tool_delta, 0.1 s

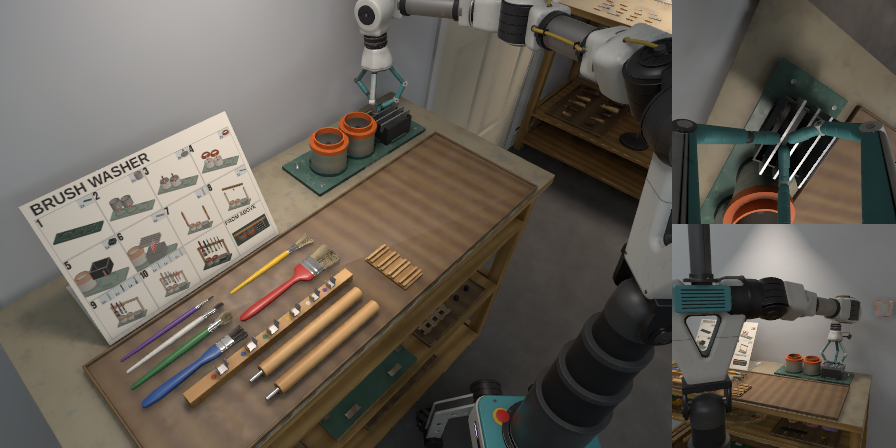R 138 797 1208, 13 99 -7, 69 -14 -71, 11, tips 0 -12 168, 10 6 168, -10 6 167. Base. Camera 851, 1 72 70, 100 -2 0

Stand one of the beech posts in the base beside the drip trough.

R501501486500500500501t500500501i500500500m500500500 B500500500
